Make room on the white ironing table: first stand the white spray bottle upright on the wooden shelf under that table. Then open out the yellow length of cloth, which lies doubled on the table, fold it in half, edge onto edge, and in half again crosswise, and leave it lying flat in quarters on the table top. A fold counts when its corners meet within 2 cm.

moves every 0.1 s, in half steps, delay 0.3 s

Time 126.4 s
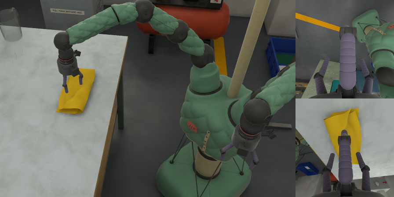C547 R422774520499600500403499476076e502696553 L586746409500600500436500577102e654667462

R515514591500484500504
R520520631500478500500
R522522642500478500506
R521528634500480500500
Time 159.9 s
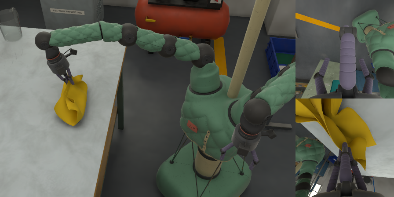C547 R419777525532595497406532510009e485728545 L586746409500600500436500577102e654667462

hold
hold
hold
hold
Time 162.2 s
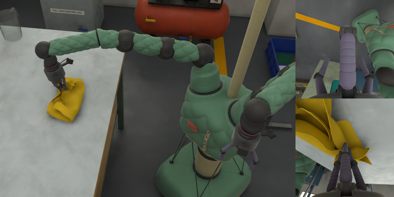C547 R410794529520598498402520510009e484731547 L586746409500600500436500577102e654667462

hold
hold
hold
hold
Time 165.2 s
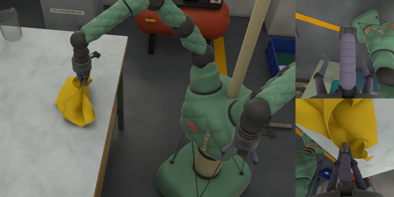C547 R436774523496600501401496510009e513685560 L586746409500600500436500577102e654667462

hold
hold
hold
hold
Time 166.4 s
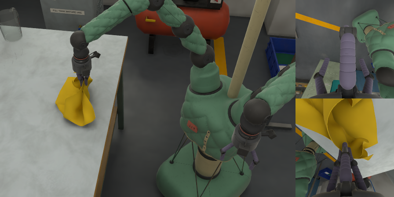C547 R436774523496600501401496510009e513685560 L586746409500600500436500577102e654667462

R539504493501500516500
R541504492501500518540
R531502494501500514540
R520500496501500508540
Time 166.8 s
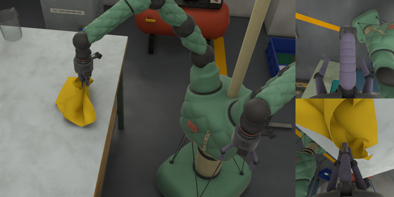C547 R439775523492600501401492510009e516683561 L586746409500600500436500577102e654667462

R510498498501500504540
R504496499500500502540
R502498500500500500540
R502496500500500500528
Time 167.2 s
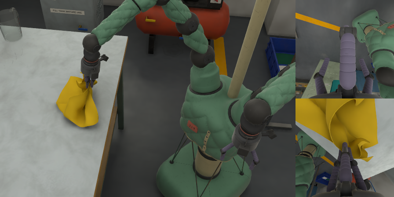C547 R443776522486599502402486510017e520680562 L586746409500600500436500577102e654667462

hold
hold
hold
hold
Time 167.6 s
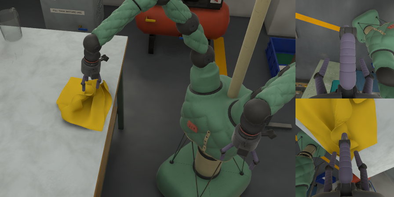C547 R443776522486599502402486510061e520680562 L586746409500600500436500577102e654667462

hold
R502494502
R502472502499500496500
R500448502499500494500
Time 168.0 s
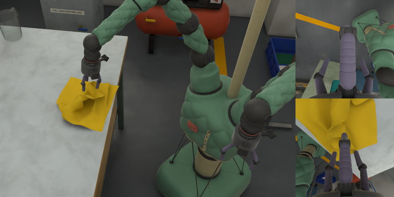C547 R443776522486599502402486510061e520680562 L586746409500600500436500577102e654667462

R500426502498500490500
R500416500498500488531
R488412490499500484500
R478412480498500480500
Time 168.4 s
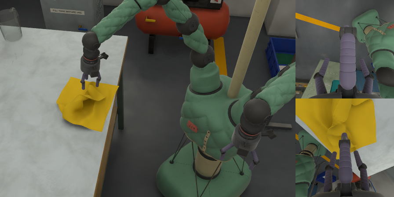C547 R443770522488599501401488510061e521679563 L586746409500600500436500577102e654667462

R478434480499500482500
hold
hold
hold
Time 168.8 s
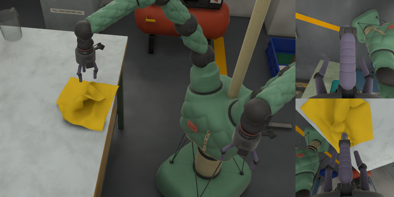C547 R440757520497600501401497510066e518681560 L586746409500600500436500577102e654667462

hold
R502496500
hold
hold
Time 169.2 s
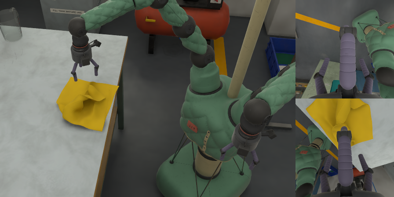C547 R440756519500600500401500510092e517682559 L586746409500600500436500577102e654667462

hold
R499518464498486500500
R496540425496474501500
R494560391496464501500
R494566379496460503500
R495568375494458503500
R496568377494458503500
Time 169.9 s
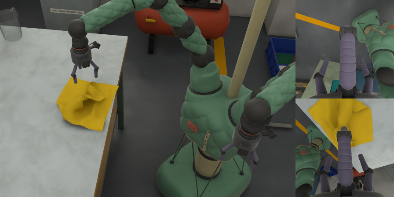C547 R439759513500600499400500503092e514684554 L586746409500600500436500577102e654667462

R496570379494458503500
R495574387494460503500
R497590415496470503500
R498608445
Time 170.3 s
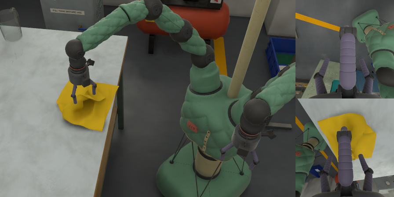C547 R438770493499600497402499481092e508691543 L586746409500600500436500577102e654667462

R500622476
R501626492
R502604500
R502574502
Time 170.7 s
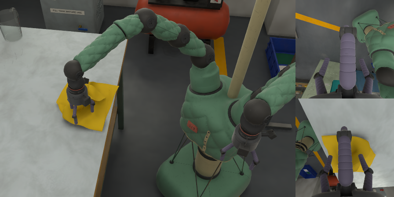C547 R437787480499600496406498465092e503699535 L586746409500600500436500577102e654667462

R502540502
R499518504498504500500
R484506521498516500500
R465506539498532500497
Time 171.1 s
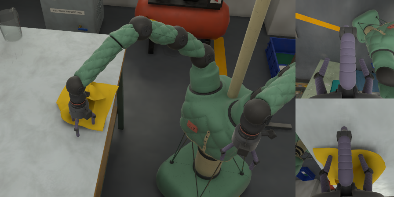C547 R437801479499600496406498465092e500704533 L586746409500600500436500577102e654667462

R449504556500544502508
R443504563500550502500
R443504567500552502500
R449506564500554502500
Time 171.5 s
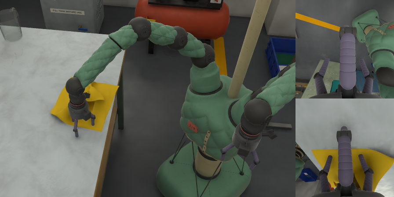C547 R433801483499600495403498478092e498706535 L586746409500600500436500577102e654667462

R455506563500554502500
R464504559501554504500
R474504556501554504500
R483504552503554504500
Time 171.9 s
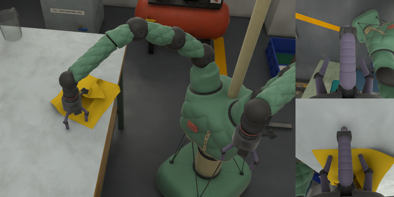C547 R425801493498600495400499506092e496709539 L586746409500600500436500577102e654667462

R493506550502554502500
R500506547502554502500
R506506544500554502500
R510506543500554502500
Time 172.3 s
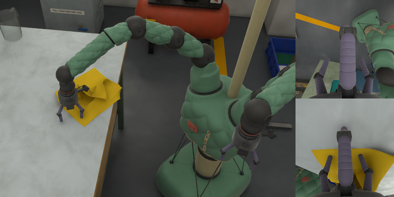C547 R422801499497600496405498530092e495708542 L586746409500600500436500577102e654667462

R512506543502554502500
R514506542502554502500
R514506542502554502500
R516506542502554502500
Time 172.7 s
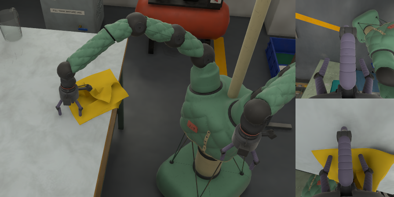C547 R422801506496600497417498556092e496706546 L586746409500600500436500577102e654667462

R520506541502554500500e506480521
R528506540502552500500
R549506534502544500500
R573506529504532499500
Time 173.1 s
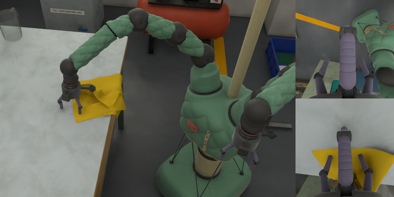C547 R424801512495600498440498580092e498703550 L586746409500600500436500577102e654667462

R593506519504522499500
R604506511504514499500
R606504503
R605504497
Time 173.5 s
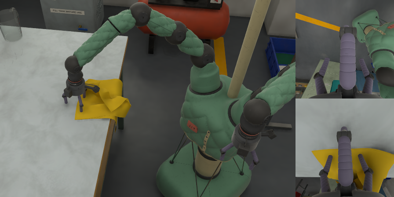C547 R430801516495600499456498590091e502696554 L586746409500600500436500577102e654667462

R604504493
R599504494
R576502494
R550502497
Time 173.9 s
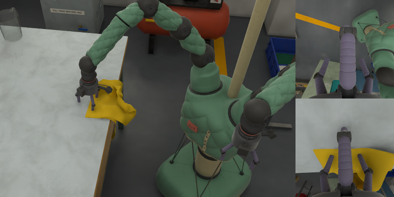C547 R445801517494600500460497592089e509689557 L586746409500600500436500577102e654667462

hold
hold
hold
hold
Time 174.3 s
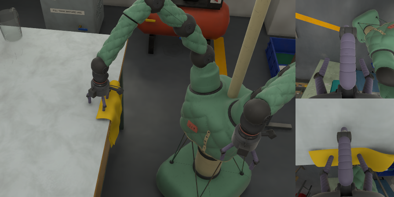C547 R456802516495600501460497592089e513686558 L586746409500600500436500577102e654667462

hold
hold
hold
hold
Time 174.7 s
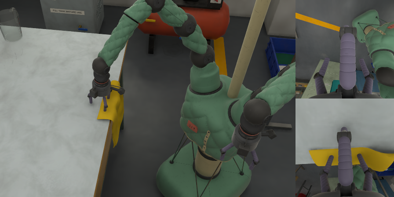C547 R456802516495600501460497592089e513686558 L586746409500600500436500577102e654667462

hold
hold
hold
hold
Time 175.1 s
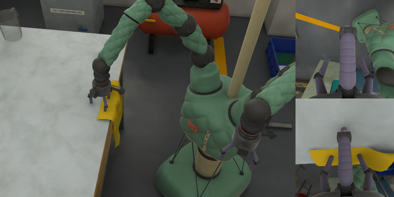C547 R456802516495600501460497592089e513686558 L586746409500600500436500577102e654667462

hold
hold
hold
hold
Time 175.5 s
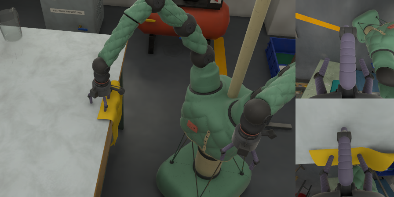C547 R456802516495600501460497592089e513686558 L586746409500600500436500577102e654667462

hold
hold
hold
hold
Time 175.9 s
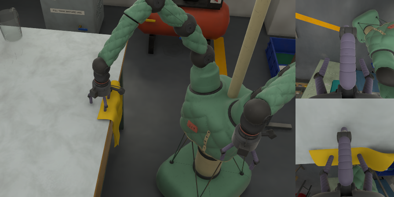C547 R456802516495600501460497592089e513686558 L586746409500600500436500577102e654667462

hold
hold
hold
hold
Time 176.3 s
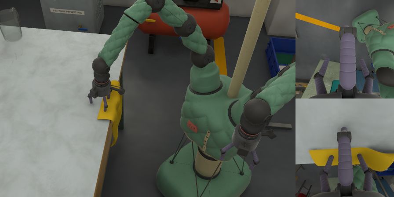C547 R456802516495600501460497592089e513686558 L586746409500600500436500577102e654667462

hold
hold
hold
hold
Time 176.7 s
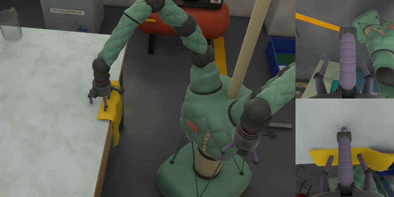C547 R456802516495600501460497592089e513686558 L586746409500600500436500577102e654667462

hold
hold
hold
hold
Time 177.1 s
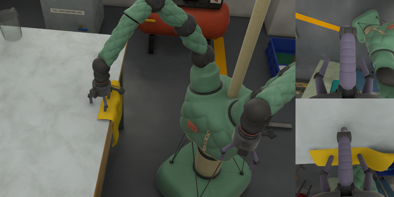C547 R456802516495600501460497592089e513686558 L586746409500600500436500577102e654667462

hold
hold
hold
hold
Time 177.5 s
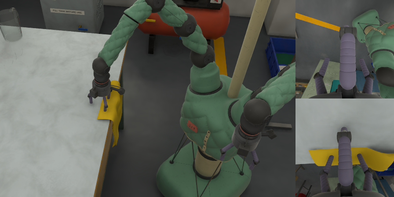C547 R456802516495600501460497592089e513686558 L586746409500600500436500577102e654667462

hold
hold
hold
hold
hold
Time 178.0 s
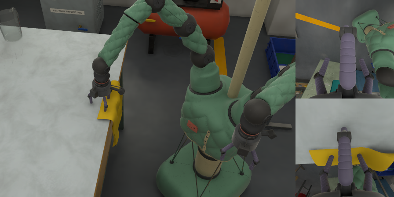C547 R456802516495600501460497592089e513686558 L586746409500600500436500577102e654667462

R476502504
R449502507
R418502509
R406502511
R401502512
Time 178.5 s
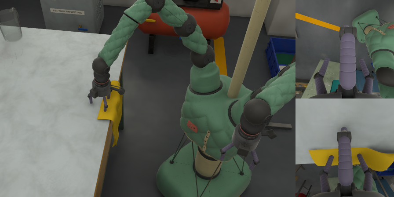C547 R456802516495600501460497592090e512687557 L586746409500600500436500577102e654667462

R403502512
R403502514
R403502512
R403502512
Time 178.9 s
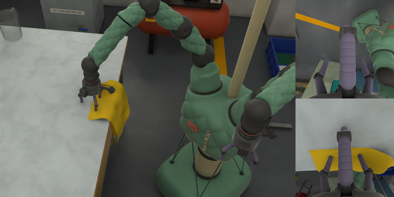C547 R440802517496600501460498592091e505693555 L586746409500600500436500577102e654667462

R403502512
R403502514
R405502513
R405502513
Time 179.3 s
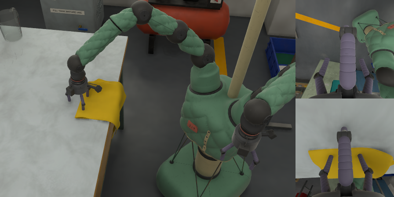C547 R425802519496600501460498592091e498702553 L586746409500600500436500577102e654667462

R405502512
R405502512
R410502510
R434502508
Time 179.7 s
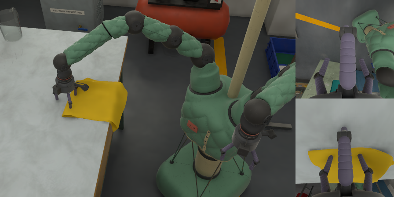C547 R412802520496600501460498592091e491714549 L586746409500600500436500577102e654667462

R463500507
R493472505
R514438510500500502504
R542412519
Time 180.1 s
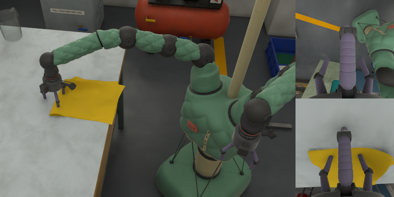C547 R399802521496600501460498592091e485729544 L586746409500600500436500577102e654667462

R570404528500502502508
R594412534
R605420538500500500510
R607422539
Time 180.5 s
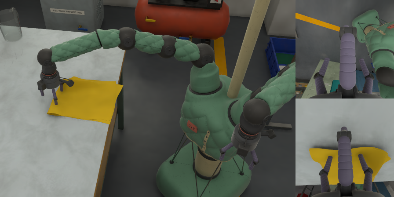C547 R402792524495600501460497592092e489717548 L586746409500600500436500577102e654667462

R603426538
R578442528
R548464516
R521484506
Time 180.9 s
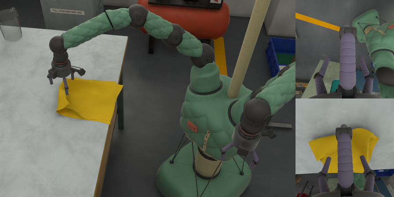C547 R418780530494600501460497592102e501696557 L586746409500600500436500577102e654667462

hold
hold
hold
hold
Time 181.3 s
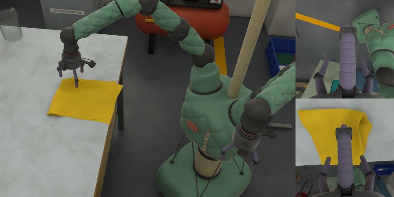C547 R423776532494600501460497592102e506691560 L586746409500600500436500577102e654667462

hold
hold
R502496500
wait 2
R460510503507500505466
R420526507514498510460
R386540511521496512460
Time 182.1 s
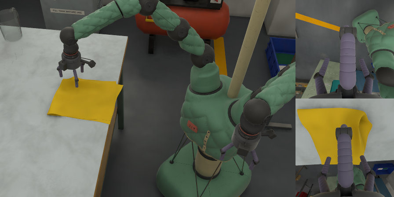C547 R424776532495600501460497592102e506691560 L586746409500600500436500577102e654667462

R382542512523496512460
R410528510518498511460
R448520506511498506466
R478534504
